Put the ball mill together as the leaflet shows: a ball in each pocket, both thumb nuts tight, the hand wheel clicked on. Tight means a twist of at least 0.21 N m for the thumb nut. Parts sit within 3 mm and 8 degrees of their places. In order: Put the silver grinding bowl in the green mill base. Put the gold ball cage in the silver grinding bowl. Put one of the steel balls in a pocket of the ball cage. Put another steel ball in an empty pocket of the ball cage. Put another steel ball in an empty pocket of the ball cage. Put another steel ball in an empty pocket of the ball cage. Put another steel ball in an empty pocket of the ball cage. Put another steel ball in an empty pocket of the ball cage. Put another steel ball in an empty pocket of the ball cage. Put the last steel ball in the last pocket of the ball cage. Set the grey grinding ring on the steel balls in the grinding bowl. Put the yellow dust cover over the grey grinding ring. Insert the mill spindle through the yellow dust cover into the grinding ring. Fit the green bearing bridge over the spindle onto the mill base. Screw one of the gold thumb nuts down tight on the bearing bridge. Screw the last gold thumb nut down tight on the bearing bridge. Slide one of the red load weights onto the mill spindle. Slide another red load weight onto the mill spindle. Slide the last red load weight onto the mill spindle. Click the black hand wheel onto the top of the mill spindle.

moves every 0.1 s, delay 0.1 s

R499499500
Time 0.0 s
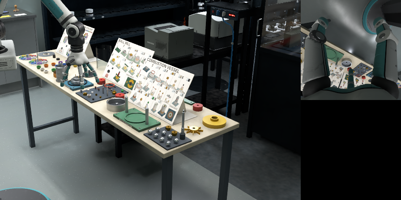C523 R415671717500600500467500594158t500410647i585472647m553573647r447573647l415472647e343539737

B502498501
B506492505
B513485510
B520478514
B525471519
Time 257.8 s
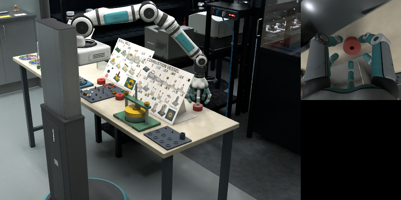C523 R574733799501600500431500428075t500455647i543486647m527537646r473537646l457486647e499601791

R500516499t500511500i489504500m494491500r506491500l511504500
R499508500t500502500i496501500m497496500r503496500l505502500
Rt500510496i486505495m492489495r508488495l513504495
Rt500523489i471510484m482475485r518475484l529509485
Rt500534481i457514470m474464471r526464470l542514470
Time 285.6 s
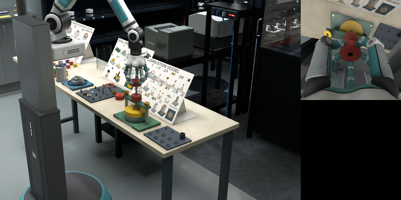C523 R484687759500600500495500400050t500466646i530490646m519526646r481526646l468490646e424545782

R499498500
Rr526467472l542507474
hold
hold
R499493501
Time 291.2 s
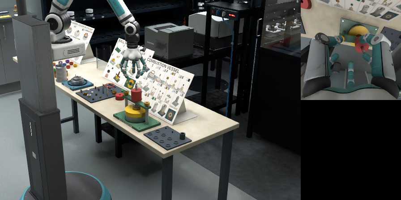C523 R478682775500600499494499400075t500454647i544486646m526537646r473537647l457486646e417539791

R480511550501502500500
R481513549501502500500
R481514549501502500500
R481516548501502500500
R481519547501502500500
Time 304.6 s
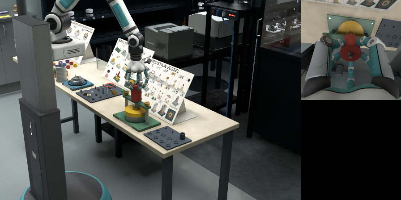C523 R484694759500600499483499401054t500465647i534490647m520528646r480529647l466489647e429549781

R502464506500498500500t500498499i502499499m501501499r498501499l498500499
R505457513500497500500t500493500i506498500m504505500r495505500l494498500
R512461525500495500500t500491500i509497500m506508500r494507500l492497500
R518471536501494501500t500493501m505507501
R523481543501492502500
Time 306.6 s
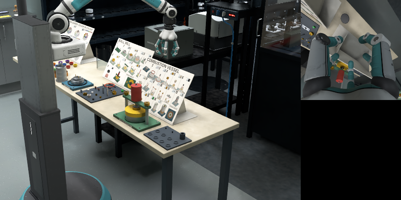C523 R529674845494600502541504409074t500455647i542486646m527536646r474536646l458486646e444563818

R499542528
R493546520
R489548513501500499500
R486549509
R485550507
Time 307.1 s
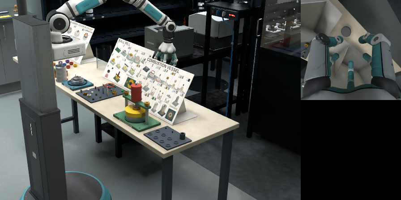C523 R527700858494600503543505410074t500455647i542486646m527536646r474536646l458486646e451577827

R485550507
R486549507
R487546506
R491537503
R495525501
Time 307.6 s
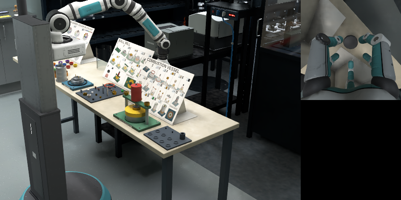C523 R519727862494600503542505410074t500455647i542486646m527536646r474536646l458486646e455591832

R498512500
R499503499
hold
hold
hold
hold
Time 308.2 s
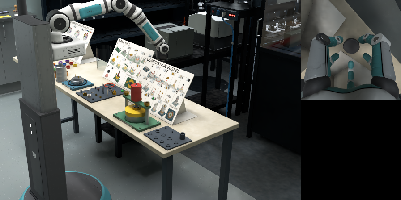C523 R519732862494600503542505410074t500455647i542486646m527536646r474536646l458486646e456596833

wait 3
R500499499
hold
hold
R499499499
hold
R499500499t500502499i499500500m499499500r501499500l501500500
R499508499t500506499i496501500m497496500r503496500l504501500
R498517499t500509500i492502500m495493500r505493500l508502500
R498520499t500511500i490503500m494492500r506492500l510503500
R499516499500500499500t500511500i489503500m493491500r506491500l511504500
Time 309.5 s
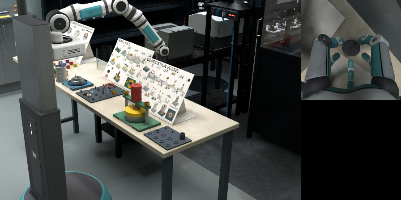C523 R518737861494600503542505410062t500462646i538488646m523532646r477532646l463488646e457599833

R499508499t500504500i491503500m494492500r506492500l509503500
Rt500499500i496501500m500501500r500501500l499500500
Rt500514494i484506493m489485492r511485492l518506492
Rt500527486i467511480m479471479r521471479l534512479
Rt500536478i457514466m472462466r528461466l545515466
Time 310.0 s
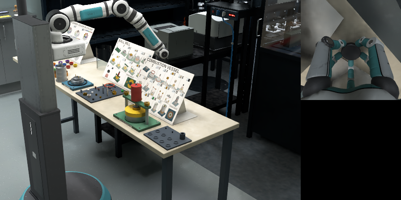C523 R519740861495600503542505410050t500468646i531490646m520527646r480528646l469489646e457603834

hold
R499497499i458514468
R499488499t500533479i458513469
R500476499
R503461497
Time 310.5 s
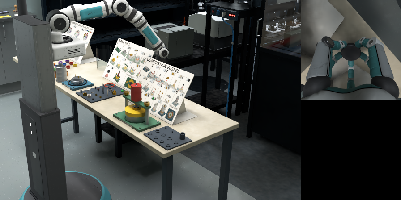C523 R519737861495600503542505410049t500470645i529491645m519527646r481528646l469490646e457601833

R507451495
R510446494
R512447493
R512447492
R512446492
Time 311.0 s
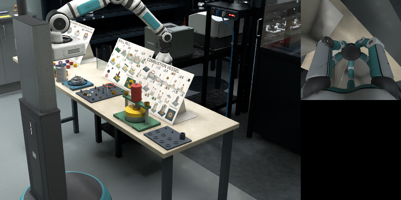C523 R524710858495600503543505410049t500470645i529491645m519527646r481528646l469490646e453584830

R511446492
R510447490
R508448484
R504449478t500533480r526460466l543516467
R498454471
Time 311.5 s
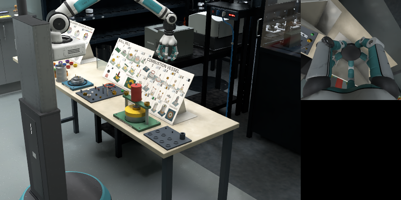C523 R529681852495600503543505410049t500470645i529491645m519527646r481528646l469490646e448570824

R492461464
R486470457
R481478453
R478486452
R476493451
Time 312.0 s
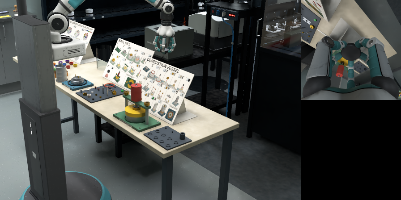C523 R523664830496600503542505410049t500470645i529491645m519527646r481528646l469490646e438555813

R474498451
R473500452
R473501452
R473501452
R473501452
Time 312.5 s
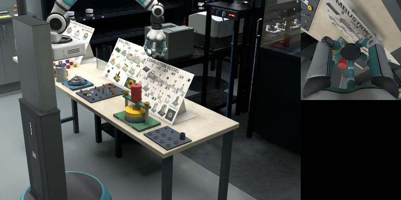C523 R508664803495600503542505410049t500470645i529491645m519527646r481528646l469490646e428545802

R473501452
R473503452
R474505452
R474509452
R474514454499501500500
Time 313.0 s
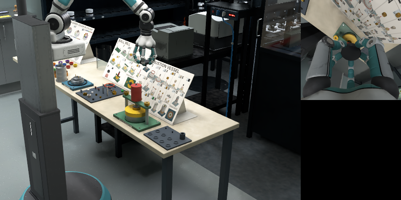C523 R494666777495600503543505410049t500470645i529491645m519527646r481528646l469490646e419540793

R477522459
R481529467
R488529480
R495524492
R498513498
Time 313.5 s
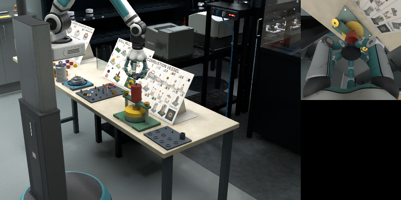C523 R484680759495600503542505409049t500470645i529491645m519527646r481528646l469490646e421543783

hold
hold
Ri459513470r525459466l543516467
hold
hold
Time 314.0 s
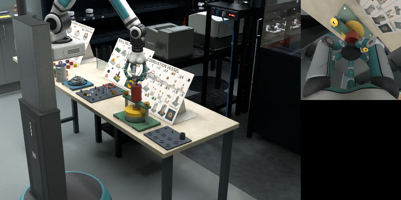C523 R484682759495600503542504409049t500470645i529491645m519527646r480527646l469490646e423544782

hold
hold
R499499501
hold
R499500501
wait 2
Rl543517467
hold
R499500501
R499501502
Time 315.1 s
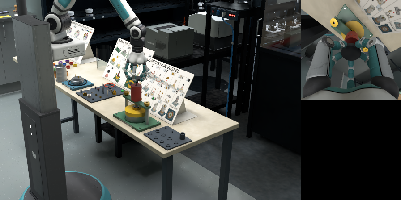C523 R484682759495600503542504409049t500470645i529491645m519527646r480527646l469490646e423544783

R499503502
R499504501
R499504500
R499504500
R499504500
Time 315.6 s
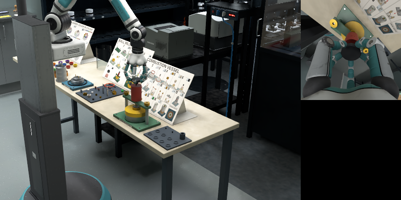C523 R484685760495600503542504409049t500470645i529491645m519527646r480527646l469490646e424545782

R499505500r526459465l543518466
R499504500
R499504500
R498505500
R498507501t499532481m474462468r525460466
